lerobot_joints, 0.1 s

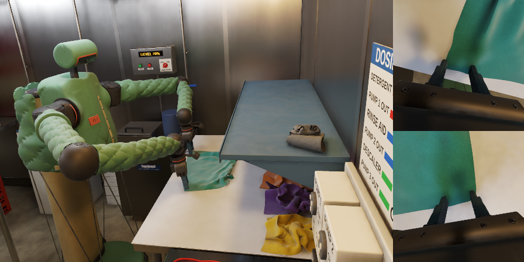R joints 92 45 -108 124 -107 71 -118, 639 -120 918, 16 6 -99, 34 -94 0, 47. L joints 80 63 -96 136 70 -82 83, 547 252 918, 10 2 -99, 15 -99 -1, 46. Torso joints 704. Base. Camera 1104 -1336 1646, -29 89 -34, 96 28 -8
{"right_j1.pos": 92.1, "right_j2.pos": 45.4, "right_j3.pos": -107.8, "right_j4.pos": 124.4, "right_j5.pos": -107.4, "right_j6.pos": 70.8, "right_j7.pos": -117.7, "right_grip.pos": 42, "left_j1.pos": 80.0, "left_j2.pos": 63.4, "left_j3.pos": -96.1, "left_j4.pos": 135.5, "left_j5.pos": 69.7, "left_j6.pos": -82.2, "left_j7.pos": 82.9, "left_grip.pos": 42, "t1.pos": 703.5, "forward.pos": 0.0, "left.pos": 0.0, "turn_left.pos": 0.0}

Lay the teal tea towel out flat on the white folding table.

{"right_j1.pos": 91.9, "right_j2.pos": 45.3, "right_j3.pos": -107.8, "right_j4.pos": 124.3, "right_j5.pos": -107.5, "right_j6.pos": 70.7, "right_j7.pos": -117.7, "right_grip.pos": 42, "left_j1.pos": 79.9, "left_j2.pos": 63.3, "left_j3.pos": -96.1, "left_j4.pos": 135.5, "left_j5.pos": 69.6, "left_j6.pos": -82.2, "left_j7.pos": 83.0, "left_grip.pos": 42, "t1.pos": 703.5, "forward.pos": -0.2, "left.pos": 0.0, "turn_left.pos": 0.0}
